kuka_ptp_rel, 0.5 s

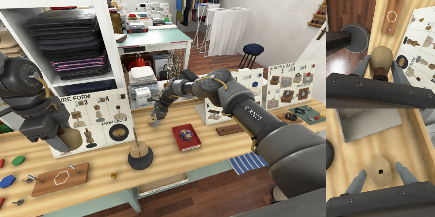R joints 86 8 -129 50 -29 36 -115, 671 -80 37, 1 47 -88, 100 -3 0, 78. L joints 131 33 -111 129 -71 27 97, 413 218 315, 0 0 -100, 100 5 0, 56. Torso joints 805. Base. Camera 131 -18 655, 70 -16 -69, -22 -97 0

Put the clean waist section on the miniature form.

R: PTP_REL {A1 -0.14, A2 -0.18, A3 -0.11, A4 -0.39, A5 0.05, A6 0.22, A7 -0.03}
R: GRIP(38.1)
L: GRIP(45.8)
